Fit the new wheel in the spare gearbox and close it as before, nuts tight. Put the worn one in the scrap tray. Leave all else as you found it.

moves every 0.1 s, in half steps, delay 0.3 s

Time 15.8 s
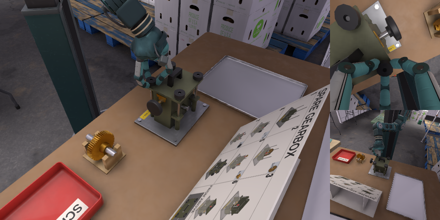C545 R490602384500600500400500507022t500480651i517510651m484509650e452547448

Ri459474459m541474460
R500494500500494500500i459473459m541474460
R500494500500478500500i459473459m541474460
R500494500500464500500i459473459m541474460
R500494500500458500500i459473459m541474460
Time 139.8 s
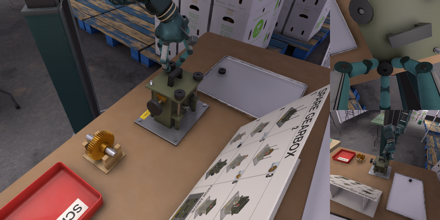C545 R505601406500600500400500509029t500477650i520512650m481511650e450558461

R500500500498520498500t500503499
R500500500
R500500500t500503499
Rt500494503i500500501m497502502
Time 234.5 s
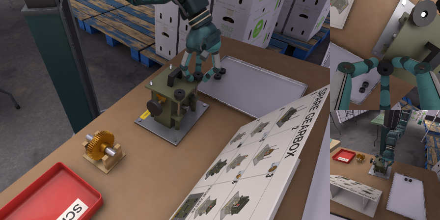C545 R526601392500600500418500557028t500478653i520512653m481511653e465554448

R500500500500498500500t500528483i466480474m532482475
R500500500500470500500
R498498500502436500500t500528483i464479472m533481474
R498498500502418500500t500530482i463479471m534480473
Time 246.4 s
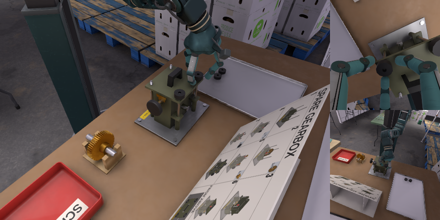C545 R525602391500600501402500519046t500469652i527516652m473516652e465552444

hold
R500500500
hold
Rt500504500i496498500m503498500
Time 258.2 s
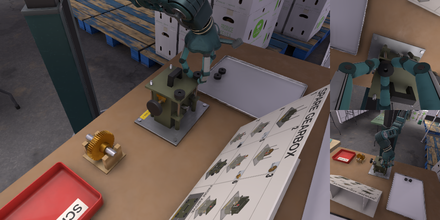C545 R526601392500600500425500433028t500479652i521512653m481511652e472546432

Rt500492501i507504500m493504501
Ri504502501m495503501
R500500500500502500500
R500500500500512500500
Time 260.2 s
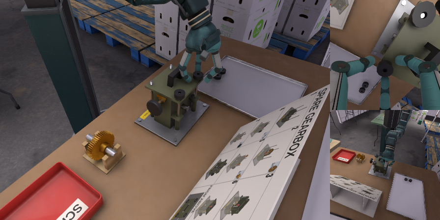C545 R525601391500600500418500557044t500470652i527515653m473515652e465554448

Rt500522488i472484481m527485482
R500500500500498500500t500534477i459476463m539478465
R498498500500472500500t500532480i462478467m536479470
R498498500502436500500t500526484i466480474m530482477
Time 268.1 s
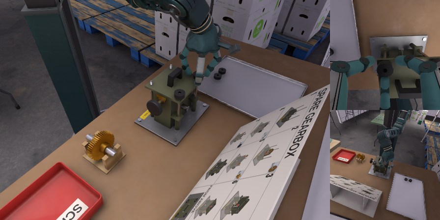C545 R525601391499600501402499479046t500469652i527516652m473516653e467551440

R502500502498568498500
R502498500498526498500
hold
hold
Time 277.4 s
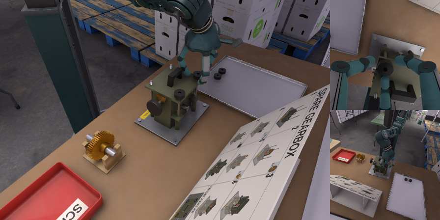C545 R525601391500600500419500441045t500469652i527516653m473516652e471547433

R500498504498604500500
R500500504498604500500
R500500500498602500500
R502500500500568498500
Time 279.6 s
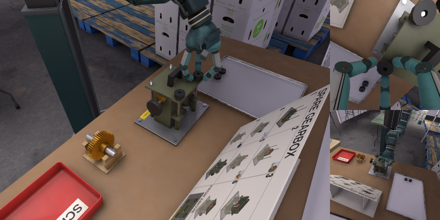C545 R525601392500600500417500556029t500477652i520512653m480511652e465554448

R500498500500458500500m530483477
R502498502500426500500m529483478
R502498502500414500500t500526485i467481475
R502498502500414500500t500529483i464479471m531482475
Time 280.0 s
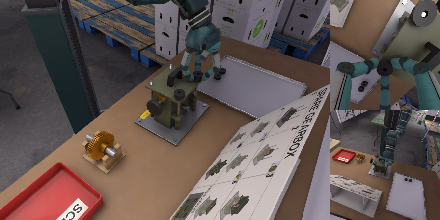C545 R525601392500600500413500550023t500479651i518510651m485509650e465553447

R502498502500414500500t500532479i461477465m535480469
R504498502502412500500t500536475i458475458m538478463
R504498502502412500500i457475458m539478463
R504498502502424500500
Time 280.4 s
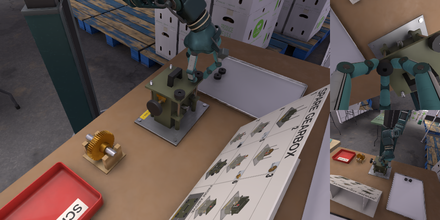C545 R525601392500600499401499489023t500479651i518510651m485509650e467551440

R504498504502456500500
hold
hold
Rt500533478i461476464m536479468
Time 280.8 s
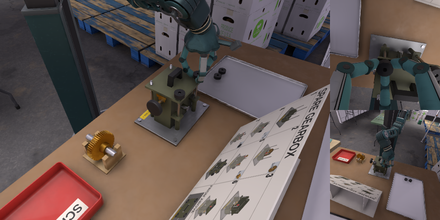C545 R525601391500600500423500436022t500479650i517510651m485509649e472546433

Rt500516492i479487488m519489489
Rt500499500i499500500m501500500
Rt500499500i501500500m499500500
Rt500498500i501500500m499500500
R504500504t500498500i500500499m499500499
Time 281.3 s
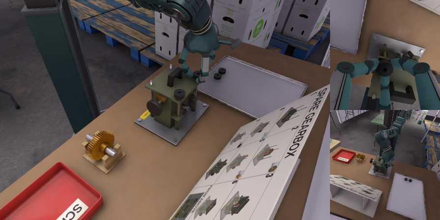C545 R525601391500600500425500434024t500479650i518510651m484509650e472546433

Rt500496500i501501499m499501499
Rt500495501i505503499m494504500
R500500500t500495501i506504500m492505501
Rt500496502i506503501
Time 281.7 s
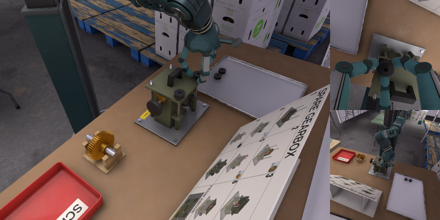C545 R526601392500600500425500433031t500476651i521512652m481511651e472546433

Rt500497501i503502501m496502501
R498500500500510500500i500500501
R498500500500524500500t500499500m500500501
R498500500500552500500
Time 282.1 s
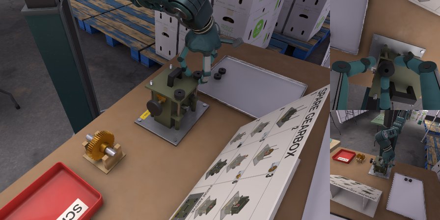C545 R526601392500600500425500434045t500470652i527516652m473515651e472546432

R498502500500584502500
R500500502498600500500
R500500502498606500500
R500500502500606500500
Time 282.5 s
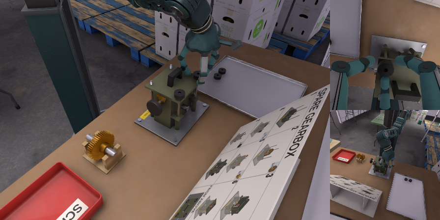C545 R525601391500600501409500459046t500469652i527516653m473516652e469549438

R502500502498602498500
R504500502498572498500
R504500500498530500500
R500500500
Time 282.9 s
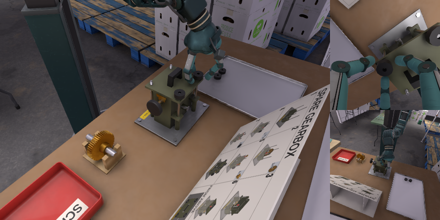C545 R525601392500600501407499536045t500469652i527515653m473516652e465553447

R500500500500500500500
Rt500501500i499499500m501499500
Rt500507500i494496500m506497500
Rt500512500i489494500m510494500
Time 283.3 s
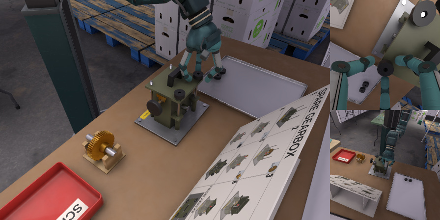C545 R526601392500600500418500557045t500469652i527515653m473516652e465554448

Rt500507500i494497500m506497500
R498500500t500513495i483490492m517490492
Rt500525485i467481475m531482477
Rt500535475i457475460m539477464
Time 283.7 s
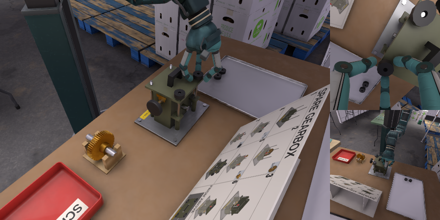C545 R526601392500600500418500557031t500477653i521512653m479512653e465554448

R500498502500474500500t500529481i464479470m533481473
R500498502500438500500t500530480i462478468m535480471
R500496504500418500500t500533477i459476462m539478465
R500496504500414500500t500535475i457475458m541476461
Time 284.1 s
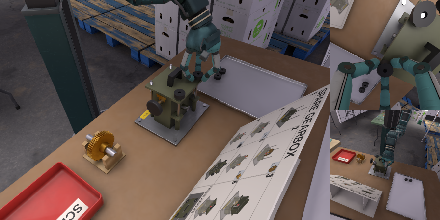C545 R525602391500600500416500554023t500480651i518511651m483510650e465554447

R500496504502412500500
R500496504502412500500
R500496502502412500500
R500494502500414500500
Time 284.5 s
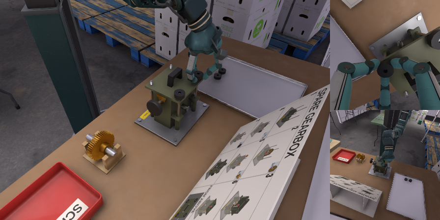C545 R526602391500600500400500497023t500480650i518510651m483510650e467551441

R500494504500440498500
R500494502502476498500
hold
hold
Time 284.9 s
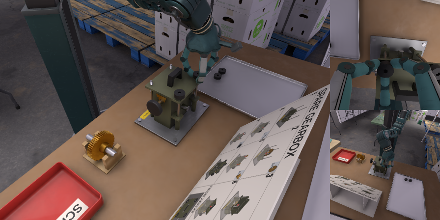C545 R526602391500600499422499438023t500481650i518510651m483510650e472547433

Rt500524486i468482477m530482478
Rt500506497i491495496m508495496
Rt500499500i500500501m500500501
R500496502t500499500i501500500m499500500
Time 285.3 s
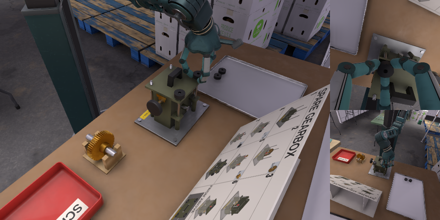C545 R526601391500600500425500433023t500481650i518510651m483510650e472546432

Rt500499500i501500500m499500500
Rt500498500i501500499m499501499
Rt500493500i505503499m495503500
Rt500492501i506504499m492504500
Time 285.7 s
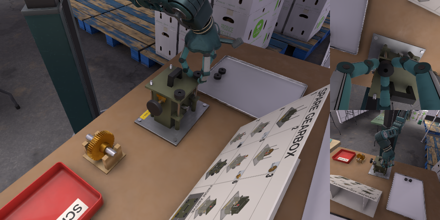C545 R526601392500600500425501434029t500478651i521512652m481511651e472546432

Ri506503500m493504501
Rt500497501i503502501m496502501
R498500500500504500500t500498501
R498500500500516500500
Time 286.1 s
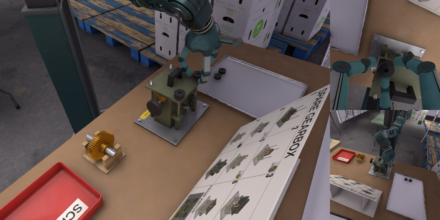C545 R526601392500600500425501434043t500471651i526515652m474515651e472546432

R500500500500536500500
R500502500498568502500
R498502500498594502500
R498500502500604500500
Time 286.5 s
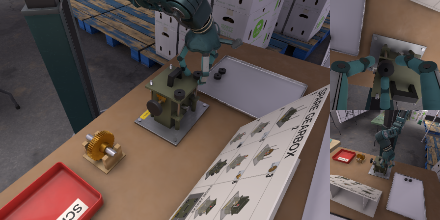C545 R526601392500600501416501445046t500469652i528516652m473516652e471547434

R500500502500604498500
R502500502498604500500
R502500502498592500500
R502498500498552498500
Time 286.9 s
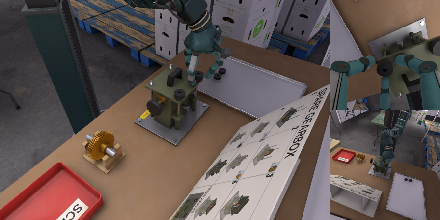C545 R525601392500600501402500517046t500469652i528516652m473516652e465552444

hold
R500500500
hold
hold
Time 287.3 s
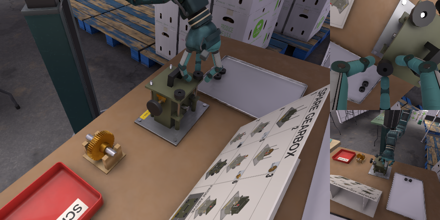C545 R525601392501600500418500557046t500469652i528516652m473516652e465554448

hold
hold
R498500498
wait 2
Rt500501500i499499500
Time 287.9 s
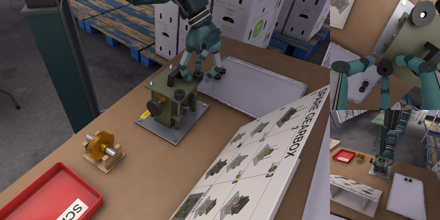C545 R525601392500600500417500556046t500469652i528516652m473516652e465554448

Rt500506500i494497500m505497500
Rt500512500i490494500m510494500
Rt500511500i490494500
Rt500506498i492495497m507496497
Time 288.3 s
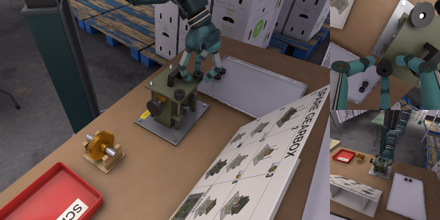C545 R525601391500600500417500556043t500471652i526515653m474515652e465554448

Rt500518490i478487486m521488487
Rt500527482i468481474m532481475
R500498500500474500500t500525486i471483479m529483480
R498498500500438500500t500530481i464479470m535480472
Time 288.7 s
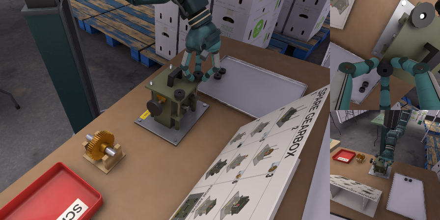C545 R525601391500600500417500556026t500478652i518510652m482511651e465554448

R498496500500418500500t500534477i460477463m538478465
R498496500500414500500t500536474i458476459m540477461
R498496500500414500500m540477462
R498496500500412500500t500535475
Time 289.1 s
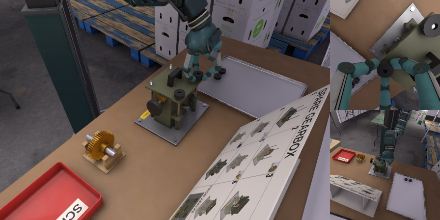C545 R525601391500600500402500521023t500480651i517510651m483510650e465553445

R498496500502412500500
R498496500502412500500
R498496500502438500500
R498496500502476500500
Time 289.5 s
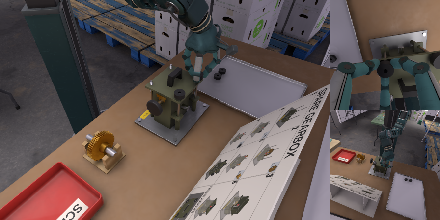C545 R526602391500600499410499457023t500481650i518510651m483510650e469549436

Rt500532479i460477464m537478468
Rt500527484i465480472m532481475
R500496502500500500500t500522488i470482478m527484481
Rt500511495i485491492m513492493
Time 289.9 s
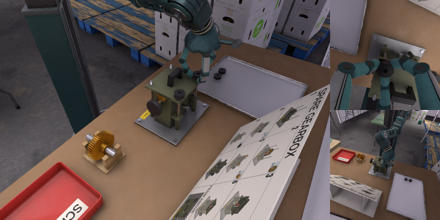C545 R525601391500600500425500434023t500481650i518510651m483510650e472546433

Rt500500499i499500500m501500500
Rt500499500i501500500m499500500
Rt500499500
Rt500499499i501500499m499500499
